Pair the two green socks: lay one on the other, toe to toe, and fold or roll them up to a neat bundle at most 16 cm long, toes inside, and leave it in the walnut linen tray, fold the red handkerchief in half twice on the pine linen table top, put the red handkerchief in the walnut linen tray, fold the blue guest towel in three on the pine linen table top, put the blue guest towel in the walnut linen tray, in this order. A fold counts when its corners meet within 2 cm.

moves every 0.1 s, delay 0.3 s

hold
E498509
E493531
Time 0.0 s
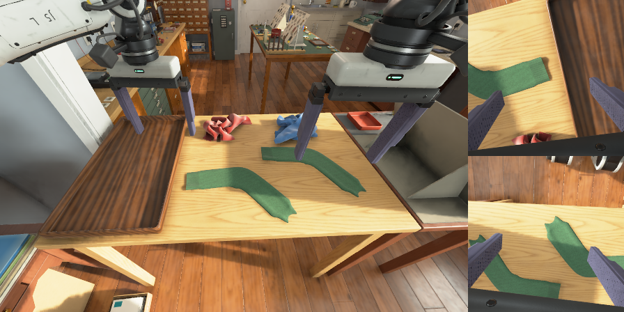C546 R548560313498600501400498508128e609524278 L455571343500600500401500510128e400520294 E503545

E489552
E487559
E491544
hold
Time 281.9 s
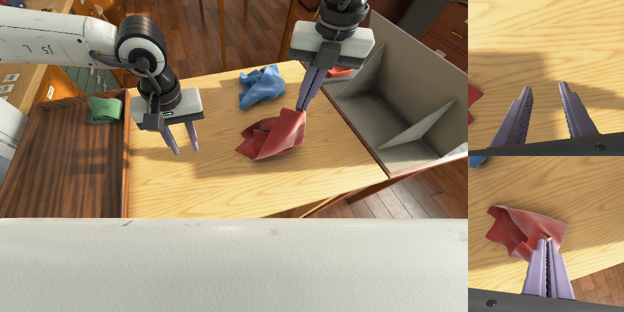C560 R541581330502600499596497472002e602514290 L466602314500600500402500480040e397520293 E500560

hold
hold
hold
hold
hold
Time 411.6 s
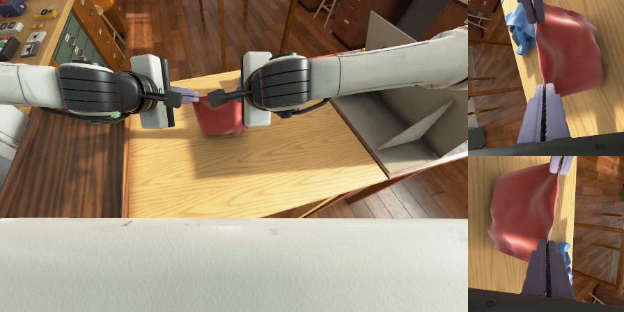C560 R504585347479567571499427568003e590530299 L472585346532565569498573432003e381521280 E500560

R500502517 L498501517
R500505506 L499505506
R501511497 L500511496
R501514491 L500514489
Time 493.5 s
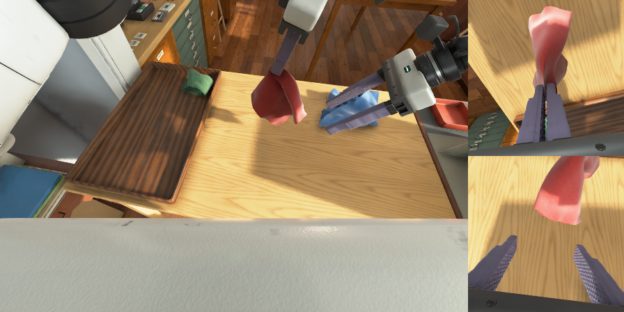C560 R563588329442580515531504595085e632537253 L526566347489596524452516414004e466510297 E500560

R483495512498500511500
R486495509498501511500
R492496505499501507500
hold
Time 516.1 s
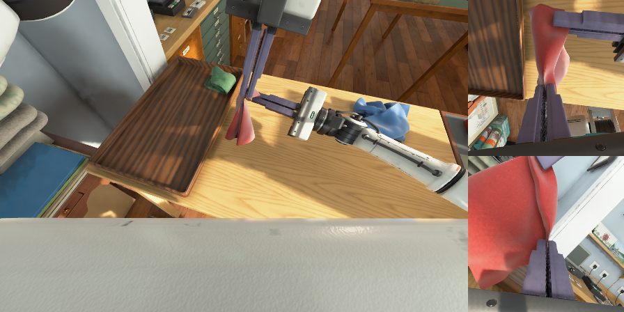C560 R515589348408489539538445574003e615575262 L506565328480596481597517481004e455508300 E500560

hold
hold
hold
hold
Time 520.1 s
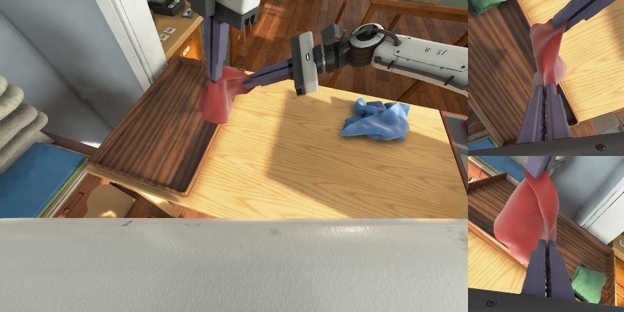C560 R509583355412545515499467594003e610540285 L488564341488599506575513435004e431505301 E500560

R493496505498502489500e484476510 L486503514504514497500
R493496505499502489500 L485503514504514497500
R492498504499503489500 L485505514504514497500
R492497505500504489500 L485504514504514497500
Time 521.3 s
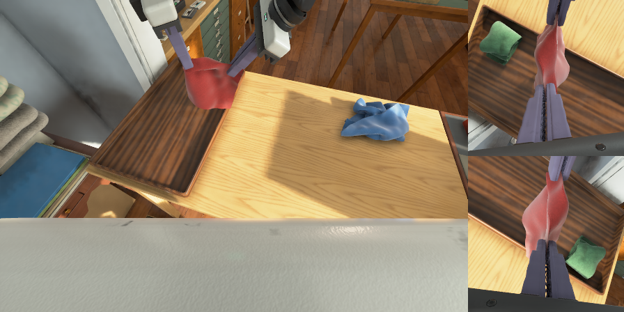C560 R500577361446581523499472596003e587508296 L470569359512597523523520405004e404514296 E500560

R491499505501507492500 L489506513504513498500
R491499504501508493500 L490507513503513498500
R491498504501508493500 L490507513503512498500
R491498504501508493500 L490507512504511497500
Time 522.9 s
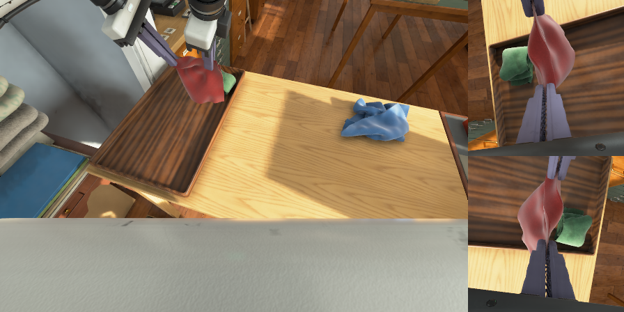C560 R485575365491590542531463588003e545495294 L455579377540589523468537413004e397530295 E500560

hold
hold
hold
hold
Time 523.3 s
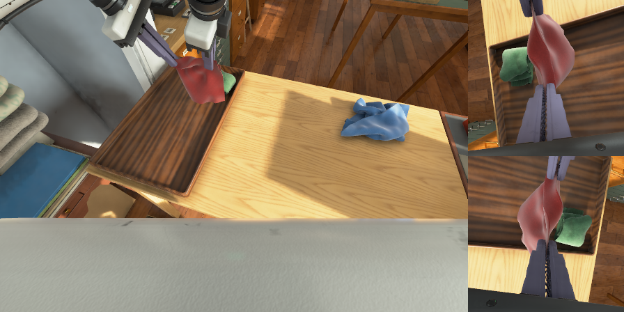C560 R485575365491590542530463588003e545495294 L455579377540589523467537413004e397530294 E500560

R500500501 L499500501
R499501507502500500500e500507503 L499501507501500500500
R498502513503500499500e498514506 L498503514503500500500
R497504519503501499500e496518508 L498505520504500500500
R496505522504500499500e493520508 L497505523504500499500
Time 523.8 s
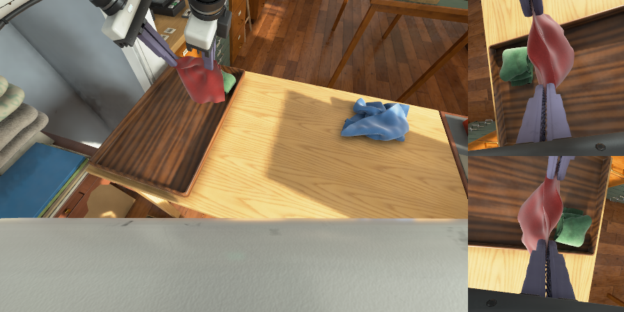C560 R485575366490590542530463588003e545495294 L455579377540589523467537413004e397530295 E500560

R497505524505500499500 L497505524504500499500
R497505524505500499500e490521505 L498505524504499499500
R498505521504500499500 L499505521504499500500
R500507517504500499500 L500506517504500500500
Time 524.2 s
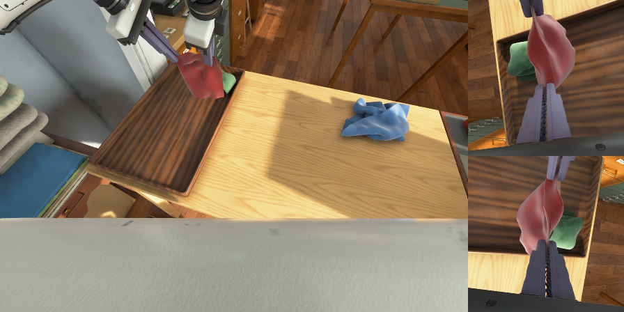C560 R484576373492589546530458586003e543503298 L454580384542587526468541415004e401531297 E500560

R501507513504500499500e498511504 L501506513
R502507509503500499500 L502507510502500499500
R503508508503500500500 L502508508
R501509507503500500500e501510502 L502510507502500500500
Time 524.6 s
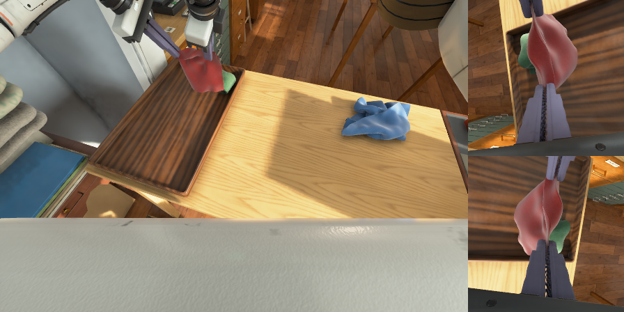C560 R483579382494586551529453583003e539510299 L453582393543585531469546417004e408533300 E500560

R501508505502500499500 L502509506502500500500
R502508503502500499500 L501508504502500500500
R501506501 L500506501501500500500
R499507497502500500500 L498507497499500501500
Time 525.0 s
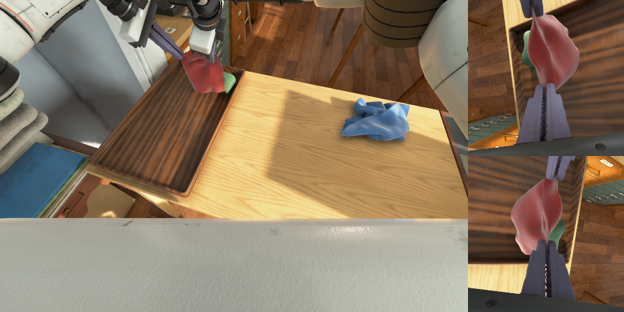C560 R484583386494584555528449581003e539514301 L454586397543584533469548418004e412535302 E500560

R498507494 L497508493498500501500
R498506491502501499500e504498501 L497508491497500501500
R497507490 L497508490
R496509489501500500500 L497509490498500501500
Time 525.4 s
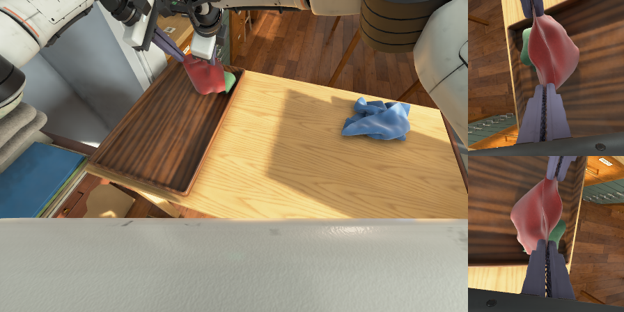C560 R484586386495582557528447580003e539515301 L454589397543584534469549418004e413536302 E500560

R495509489501500500500e503500500 L496510491497500501500
R496508489 L496509491496500501500
R496510488501500500500e503503501 L496510489496500501500
R496511487e504505502 L496510487497500501500
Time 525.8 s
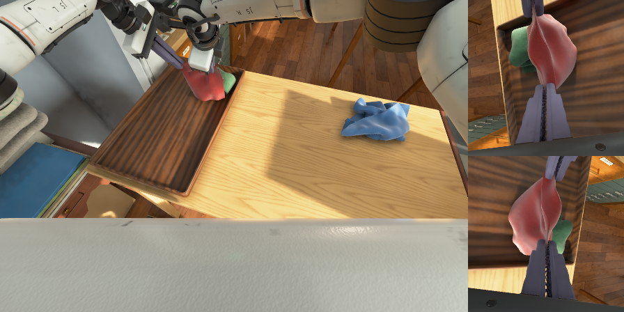C560 R483590382496581558528445579003e540515301 L453593393542585531469546417004e409538300 E500560

R496512487501500499500 L496510487497500501500
R496512487 L495510487496500501500
R495512487 L496511488496501501500
R496511488501500500500e501506502 L496510490497501502500
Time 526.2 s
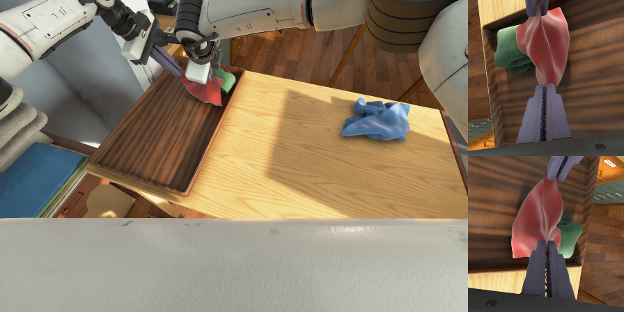C560 R481594376496580560528443578003e542516302 L452597389541587526468541414004e406539299 E500560

R497509490 L497508491496500502500
R498506492e503506502 L498506493496500501500
L500504496
R500501499
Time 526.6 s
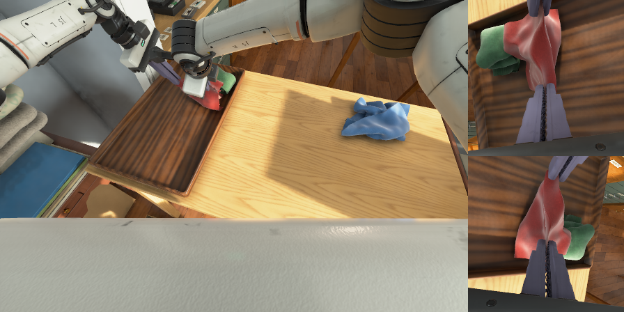C560 R479599371497579561527442577003e541518302 L450602384539589522467536413004e403540298 E500560

hold
hold
hold
hold
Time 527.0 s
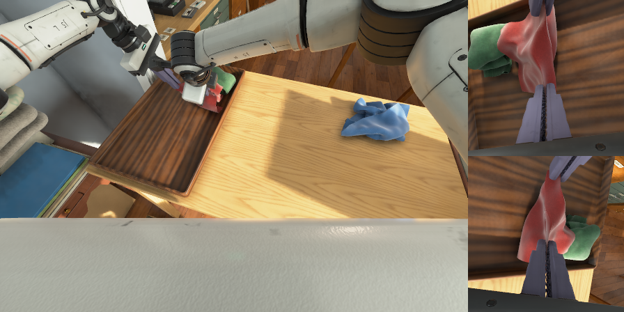C560 R478601369497579561527442577003e542519302 L449604382539590518467532411004e404541298 E500560

hold
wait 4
R499502496501500500500 L499501497498500501500
R498503492 L498503492497500501500
R497504489 L497504489497500501500
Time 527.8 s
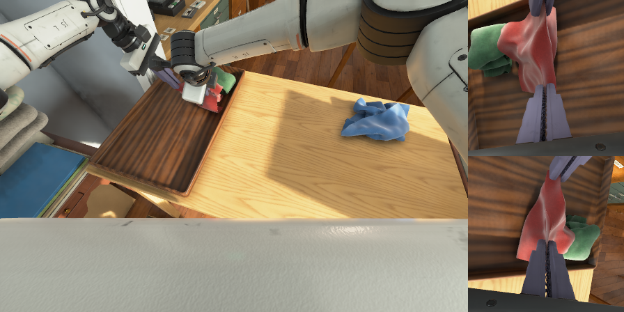C560 R478601369497579561527442577003e541519302 L449604382539590518467532411004e404541298 E500560

R496506487501500499500 L496505488496500501500
R496507487 L496506488496500501500
R497508488 L496507488496500502500
R497509488501500500500e500508501 L496507488496500502500
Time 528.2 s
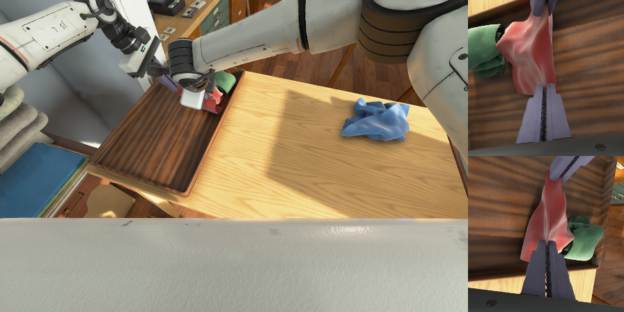C560 R477602365497578562527441576003e541519302 L448605379537592515466528410004e403541298 E500560

R496510488e502513502 L497508489496501501500
R497510489501500500500 L497509491497500501500
R496511490501500500500 L497511491497500501500
R497513490501500499500 L497511491497500501500
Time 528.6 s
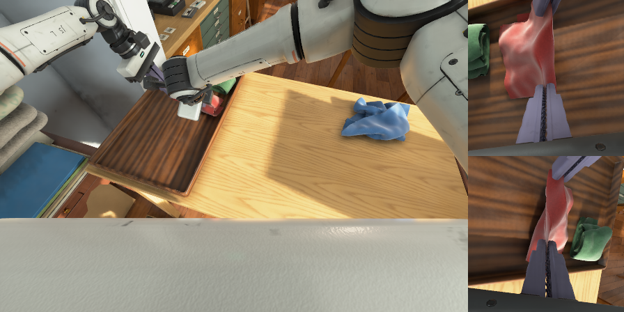C560 R476605360497577563527440575003e540520302 L447607374535593510466522409004e401541297 E500560

R498513490501500499500e498512501 L497510492496500501500
R498511492501500500500e501515502 L497508493496500501500
R499507495501500500500 L498507495497500501500
R499504497501500500500 L499505497
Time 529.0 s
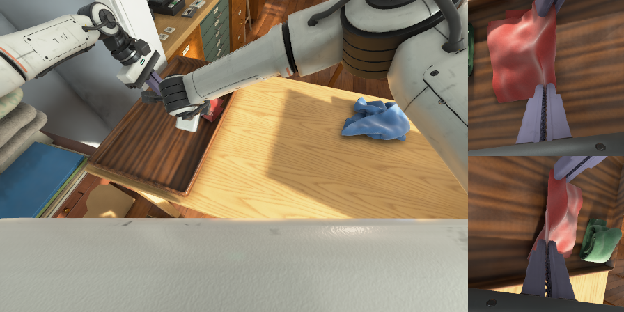C560 R474610355498577564526438574003e539523302 L445612370534594505466517408004e400542296 E500560

hold
hold
hold
R499502497 L499502497498500501500
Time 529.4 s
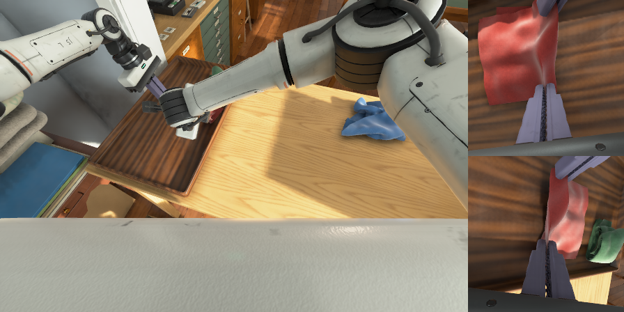C560 R474613353498576565526437573003e539528303 L445614368533594502466514407004e401543296 E500560

R498504493e498505500 L498504494497500501500
R497507491501500499500e498511500 L497505492497500501500
R497507491 L497506491497500501500
R497507491501500500500e499510500 L497506492497500501500
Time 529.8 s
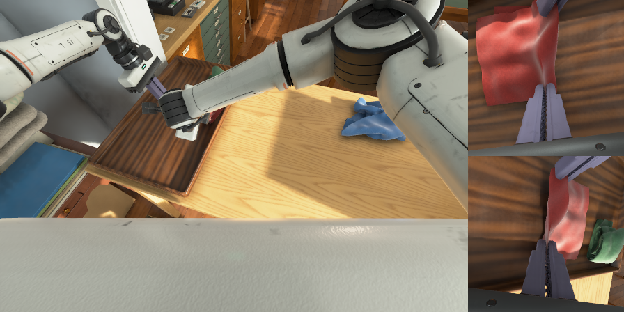C560 R473614352498576565526437573003e538528303 L444615367532595500466512407004e401544296 E500560

R497507491501500500500 L497506492497501501500
R498506492 L498505493
R497505492 L498504494499500500500
R497506493 L498504495
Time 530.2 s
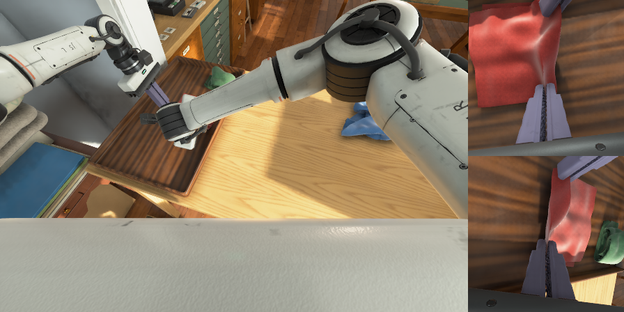C560 R472617348498575566526436573003e537532303 L443618364531595496465507406004e401544296 E500560

R498506494 L498504495499500500500
R499505495 L498503495
R499504495 L499502496499500500500
R499502496 L499502498
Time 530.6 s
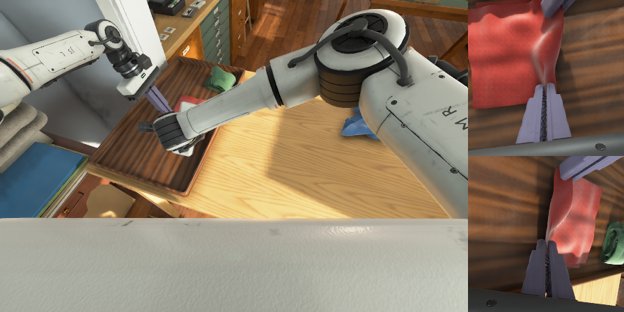C560 R471620345499575567526436572003e536534302 L442619361531595495465506407004e399545295 E500560

hold
L500500500
R500501500
hold
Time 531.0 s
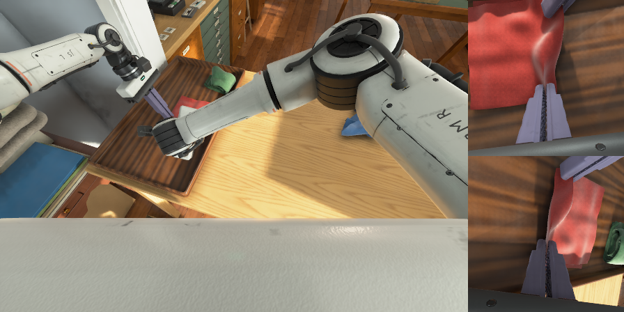C560 R470621344499574567526436572003e535535302 L442620360531595494465505407004e398546294 E500560

R500501499
R501501499
R502501498 L500500499
R504501498
R504501498 L500500499
R503502498 L499500499
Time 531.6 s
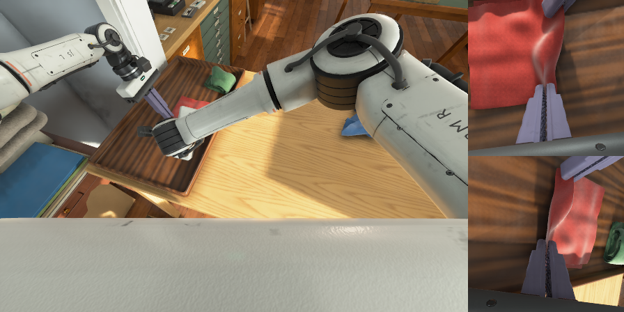C560 R470621343499574567526436572003e535535302 L442620360531595494465505407004e398546294 E500560

R502502498 L499500498
R502501497 L499500498
R502501496
R501501496 L499500499
